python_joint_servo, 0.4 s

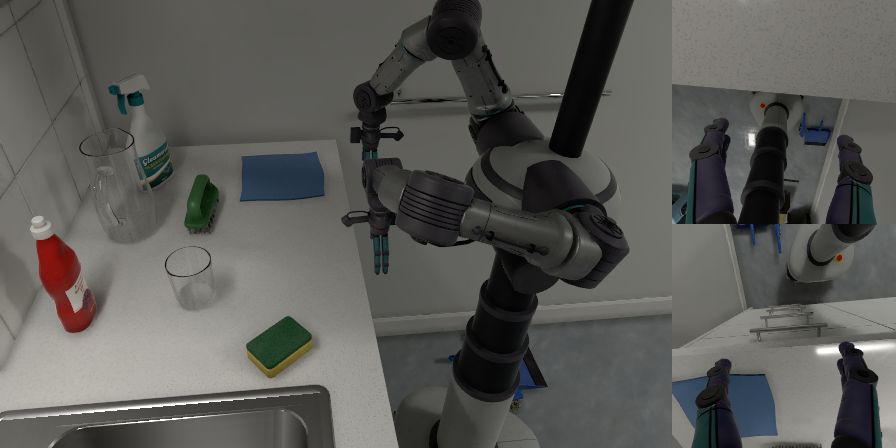R joints 155 -9 -26 128 33 -36 -138, 260 -258 100, 3 1 -100, 0 100 1, 83, tips 0 -50 96, 8 49 97, -8 49 97. L joints 112 3 67 101 110 66 -1, 274 -33 56, 0 0 -100, 0 -100 0, 83, tips 0 50 96, 8 -49 97, -8 -49 97. Torso joints 358. Camera 431 700 715, -8 -78 -62, -99 10 1
right.servo_j([2.704, -0.155, -0.451, 2.231, 0.584, -0.627, -2.417])
right.gripper.move(0.083)
right.move_thumb(0.000, -0.050, 0.096)
right.move_index(0.008, 0.049, 0.097)
right.move_middle(-0.008, 0.049, 0.097)
left.servo_j([1.962, 0.047, 1.166, 1.761, 1.916, 1.145, -0.013])
left.gripper.move(0.083)
left.move_thumb(0.000, 0.050, 0.096)
left.move_index(0.008, -0.049, 0.097)
left.move_middle(-0.008, -0.049, 0.097)
torso.move(0.358)

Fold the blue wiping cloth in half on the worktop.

right.servo_j([2.431, 0.033, -0.519, 1.789, 0.576, -0.688, -2.438])
left.servo_j([1.961, 0.046, 1.164, 1.761, 1.914, 1.143, -0.013])
